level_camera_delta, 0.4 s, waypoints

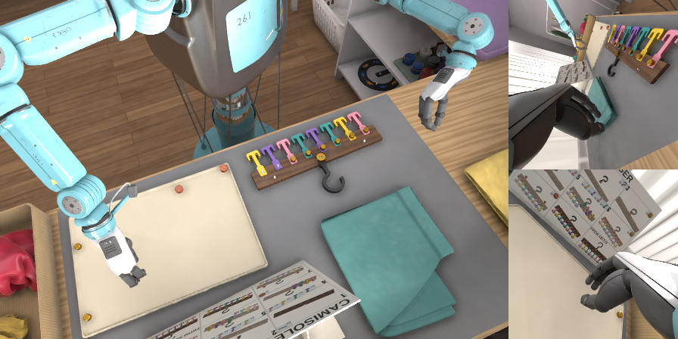R -310 804 204, 0 100 1, 40 1 -92, 19, tips 15 29 125, 24 64 126, 6 64 125. L 422 734 538, 18 86 -48, 86 10 51, 10, tips 15 -34 124, 21 -59 125, 4 -59 125. Base. Camera 880, -4 87 49, 100 5 0

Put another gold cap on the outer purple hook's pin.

R388524407499483500500t500500500i500501500m500500500 L500500500500500500501t500500500i500500500m500500500
